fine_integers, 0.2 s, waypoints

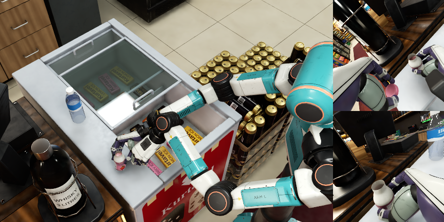R 703 -78 360, 26 80 -54, 95 -31 0, 35, tips 15 19 122, 22 69 123, 4 69 123, -12 64 120, -28 65 108. L 596 -31 447, 0 -1 -100, -84 -55 0, 25, tips 15 -22 122, 25 -61 123, 6 -64 123, -8 -28 64, -17 -32 57. Camera 466 677 1683, 3 -61 -79, -100 -4 -1
70331,-7830,36027,-19057,-13757,-10431,3549,1465,1863,12192,2169,6938,12305,384,6886,12275,-1224,6393,11960,-2798,6523,10776,59565,-3055,44655,27556,-14954,44,2508,1482,-2242,12187,2455,-6079,12255,631,-6421,12277,-771,-2841,6392,-1719,-3153,5657

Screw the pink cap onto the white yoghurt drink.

68933,-7064,36016,-18285,-14450,-10004,2046,1719,4333,11493,2090,5575,12018,411,6297,12096,-1177,6107,11837,-2791,6515,10776,60300,-2723,45448,28601,-13027,-26,1010,1882,-4642,11387,2221,-4990,11969,546,-5157,11779,-785,-2844,6272,-1616,-3090,5799
